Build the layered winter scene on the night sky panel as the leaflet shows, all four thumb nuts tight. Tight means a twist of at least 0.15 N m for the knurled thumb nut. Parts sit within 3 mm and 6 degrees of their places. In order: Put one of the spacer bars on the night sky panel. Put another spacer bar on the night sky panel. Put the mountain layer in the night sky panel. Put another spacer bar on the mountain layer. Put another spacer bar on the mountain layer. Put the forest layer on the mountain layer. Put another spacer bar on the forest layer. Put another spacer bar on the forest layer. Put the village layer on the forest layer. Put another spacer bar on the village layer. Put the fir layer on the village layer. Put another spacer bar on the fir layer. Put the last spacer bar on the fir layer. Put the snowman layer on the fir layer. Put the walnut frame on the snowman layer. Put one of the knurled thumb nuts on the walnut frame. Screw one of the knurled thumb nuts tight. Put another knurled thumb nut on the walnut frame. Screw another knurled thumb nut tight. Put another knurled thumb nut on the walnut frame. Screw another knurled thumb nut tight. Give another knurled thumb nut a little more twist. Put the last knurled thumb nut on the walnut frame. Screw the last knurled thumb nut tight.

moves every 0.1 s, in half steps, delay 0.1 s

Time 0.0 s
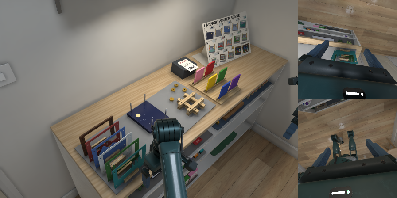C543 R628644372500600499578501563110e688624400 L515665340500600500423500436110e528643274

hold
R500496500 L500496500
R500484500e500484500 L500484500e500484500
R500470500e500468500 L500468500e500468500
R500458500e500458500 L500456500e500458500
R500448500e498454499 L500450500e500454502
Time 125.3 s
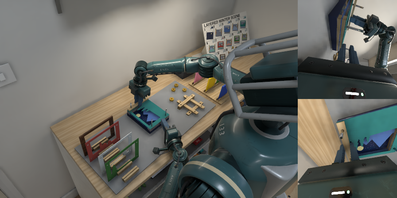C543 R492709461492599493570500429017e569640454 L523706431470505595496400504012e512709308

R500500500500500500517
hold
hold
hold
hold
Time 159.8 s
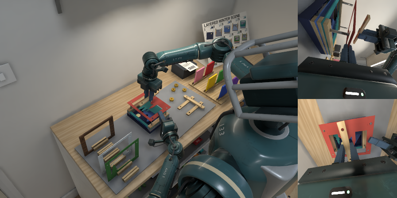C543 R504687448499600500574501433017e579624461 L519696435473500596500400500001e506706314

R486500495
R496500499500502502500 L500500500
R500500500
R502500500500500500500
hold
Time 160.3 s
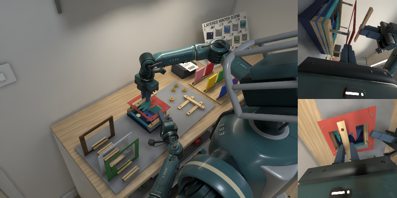C543 R502687447499600500570501429017e576624459 L519697436473500596500400500001e506706314

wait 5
L498500500500498500500
L496500499
hold
L500502500502500501500
L500504500
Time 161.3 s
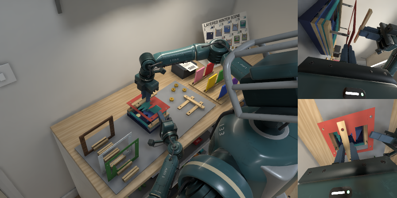C543 R502687447499600500570501429017e576624459 L518697435472500596500400500001e506706313

L500506500500500500500
L498506500
L500508500
L500508500
L500508500
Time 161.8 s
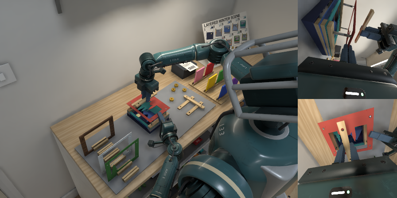C543 R502687447499600500570501429017e576624459 L518698435472499596500400499001e507707313

hold
hold
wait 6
L500502500
L500508500498498499500
L500512500497498497500
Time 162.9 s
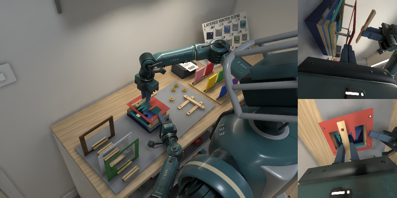C543 R502687447499600500570501429017e576624459 L518699436472500596500400500001e507707313

L500514498497500497500
L498512499497500497500
L498512500495500495500
L498514500
L500498500500498500500
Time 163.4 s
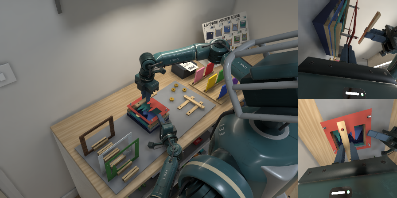C543 R502687447499600500570501429017e576624459 L518702436472503596497400503001e507707313

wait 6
L500500500500500500500
hold
hold
hold
L500502500
L500506500500500498500
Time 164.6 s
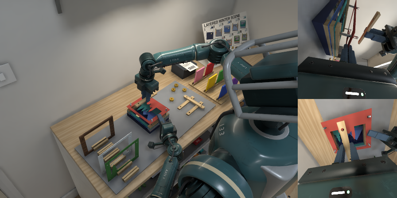C543 R502687447499600500570501429017e576624459 L518702436472503596497400502001e507707313

L500508500498500499500
L500508500498500499500
L500506500498500499500
hold
hold
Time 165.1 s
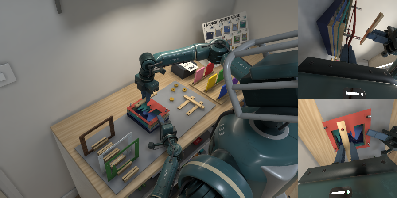C543 R502687447499600500570501429017e576624459 L518703436472505596496400504001e508707313

L500500500500500500514
L500500500500500500509
hold
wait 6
L501500498
L505500495
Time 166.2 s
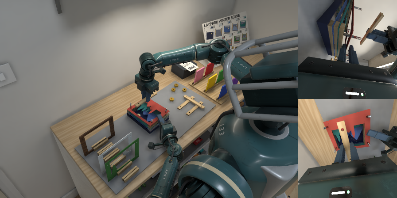C543 R502687447499600500570501429017e576624459 L518703436472505596496400504010e507707313

L508500492
L510500489
L511500487
L513500486
L512500489
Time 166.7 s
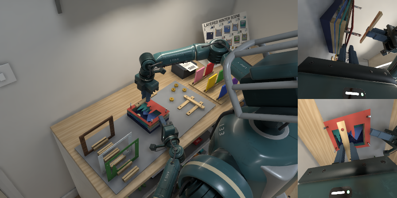C543 R502687447499600500570501429017e576624459 L520703433472505596496400504010e508707311

L510500491
L507500494
L505500497
L501500498
hold
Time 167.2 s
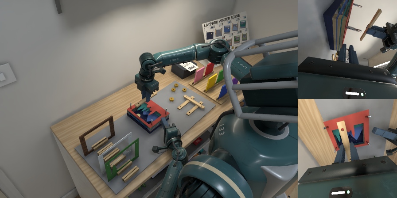C543 R502687447499600500570501429017e576624459 L523703431472505596496400504010e510708309

hold
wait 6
R492504510
R484510520
R477514533
R469518541
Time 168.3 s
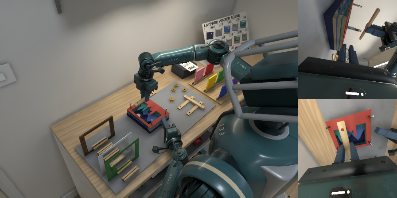C543 R500688450499600500570501429017e575625458 L523703431472505596496400504010e510708309

R468522543
R469524541
R478522526
R488518511
R495514505
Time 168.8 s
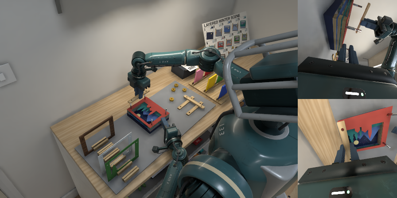C543 R492694460499600500570500429017e567631453 L523703431472505596496400504010e510708309

R499508504
R500504502
R500502500
hold
hold
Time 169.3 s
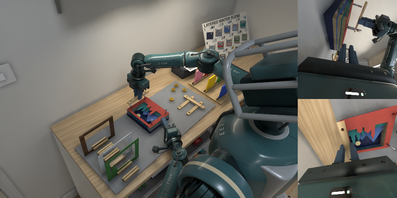C543 R492696461499600500570501429017e566633452 L523703431472505596496400504010e510708309

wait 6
R499500502
R499504502
R500508500
R500510500
R500510500
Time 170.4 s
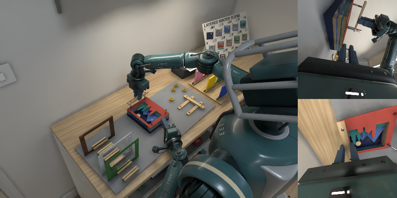C543 R492697461499600500570501429017e566633452 L523703431472505596496400504010e510708309

R500510500
R498512500
R498512500
R500510500
R502510500
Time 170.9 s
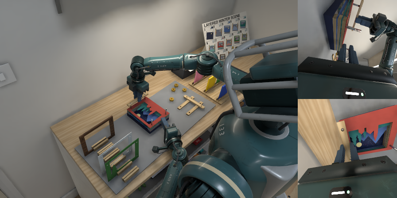C543 R491701461499600500570501429017e566635452 L523703431472505596496400504010e510708309

R500512500
R500512500
R500512500
R500512500
R500510500
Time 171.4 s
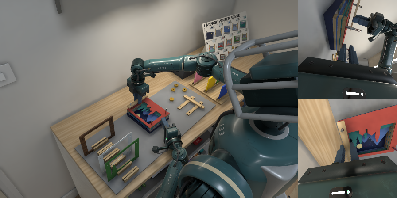C543 R492704461499600500570501429017e566637452 L523703431472505596496400504010e510708309

R500510500
R500510500
R500510500
R500508500
hold
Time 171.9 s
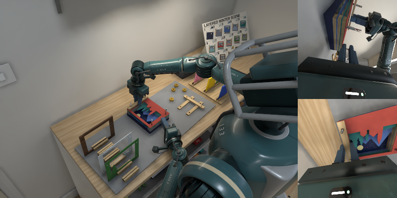C543 R491707461499600500570501429017e565638451 L523703431472505596496400504010e510708309

hold
hold
R500498500500500498517
hold
hold
hold
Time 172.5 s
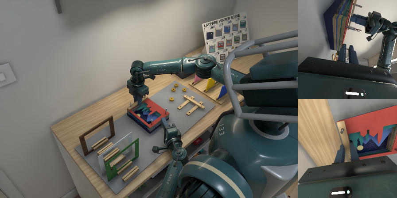C543 R491707461500600500570500429017e565638451 L523703431472505596496400504010e510708309

hold
hold
hold
hold
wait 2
R500486500
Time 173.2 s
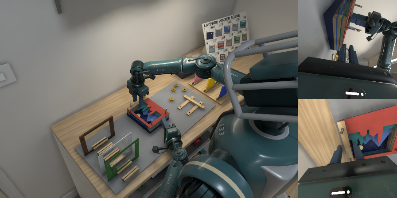C543 R491707461500600500570500429034e565638451 L523703431472505596496400504010e510708309

R500468500
R500446500
R504436501500498500500
R520448505500488500500
R539468509500478500500
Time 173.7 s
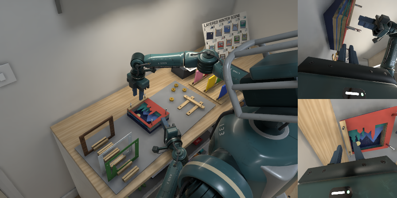C543 R492695461499600500572500430034e566633452 L523703431472505596496400504010e510708309

R549486508500472500500
R552498510500470500500
R550502510500470500500
R552504510500470500500
R554504509500470498500
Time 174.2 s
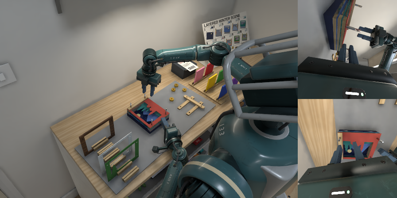C543 R506692464499600500588501452034e580629462 L523703431472505596496400504010e510708309

R552504510500470498500
R551504508498470500500
R552504510498470500500e550494518
R552504510500470498500
R552502510500470498500
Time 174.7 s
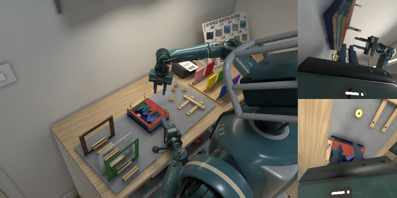C543 R521693467499600500598501480034e594628468 L523703431472505596496400504010e510708309

R552504510500470500500
R552504510500470500500
R552504510500470498500
R552504510500470498500
R552504510500470500500
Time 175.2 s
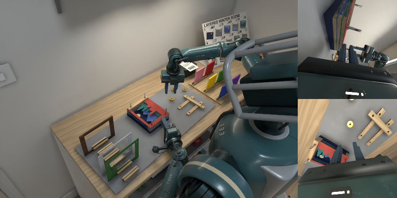C543 R535694469499600499600501509034e608628471 L523703431472505596496400504010e510708309

R552504510500470500500
R552504510500470500500
R552502510500470500500
R552502510500470498500
R550504510500470498500
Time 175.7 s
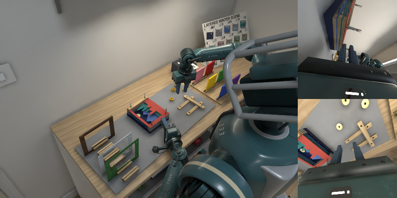C543 R550695472499600499593501538034e623630472 L523703431472505596496400504010e510708309

R550506510500470500500
R552506510500470500500
R554508509500470500500
R550514510500472498500
R541538508500476498500
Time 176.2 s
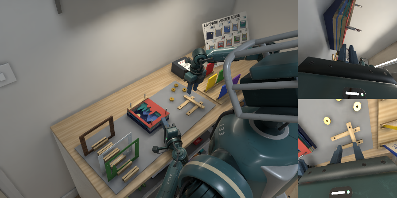C543 R564697475499600499578501563034e637632470 L523703431472505596496400504010e510708309

R530562505500482500500e521512495 L500500500
R516570504500492500500
R505568503
R500552500
R500532498
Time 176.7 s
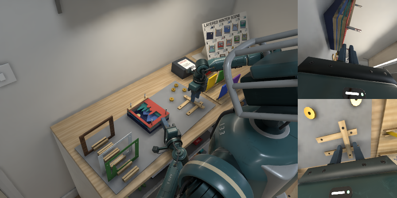C543 R570714476500600499570501571034e641636469 L523704431472505596496400504010e510707309

R502520500
R500512500
R500506500
hold
hold
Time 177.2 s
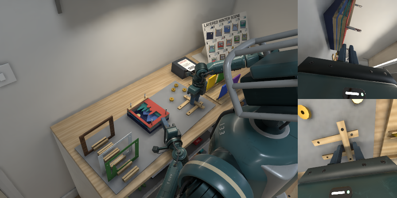C543 R570718476500600499571501571034e640638470 L523703431472505596496400504010e510707309

R500500500500500500466
hold
hold
hold
hold
hold
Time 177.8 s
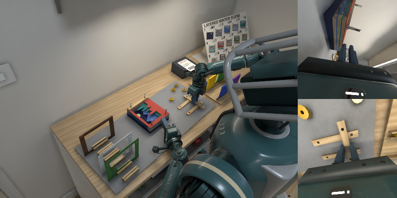C543 R570718476500600499571501571017e640638470 L523703431472505596496400504010e510707309

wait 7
L499482502
L497462503500500500514
L495444505e473494523
Re499498502 L494428508
L494418510500504502500
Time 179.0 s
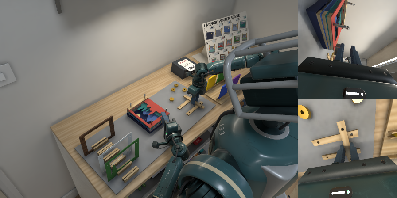C543 R570718476500600499571501571017e640638470 L522694432472505596496400504023e507706312

L495414512502506508500
R500500500 L497416513502512516500
L501416514503518520500
L500426510503518522500
L500434506504520524500
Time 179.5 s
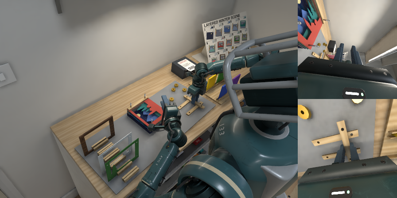C543 R570718476500600499571501571017e640637470 L521671435482501598509400502024e495698321

L490444494504520526500
L478456479502520526500
L468468465500520525500
L462476454500518525500
L455484445500518525500
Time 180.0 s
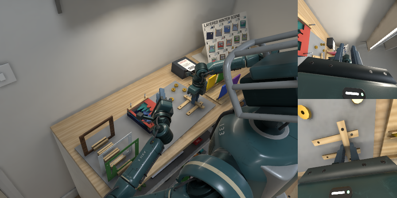C543 R570718476500600499571501571017e640637470 L516658430501497600532405497024e478681316

L450490440498518525500
L447494437498518525500
L447498435500516523500
L446502431500514523500
L446504431498514523500
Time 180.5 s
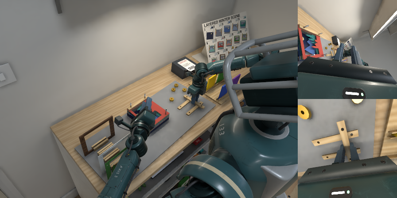C543 R570718476500600499571501571017e640637470 L502656412517500599552415491024e471660289

L446504433498516523500
L449504435497516521500
L446504433497514521500
L446504433500514523500
L446504431500516523500
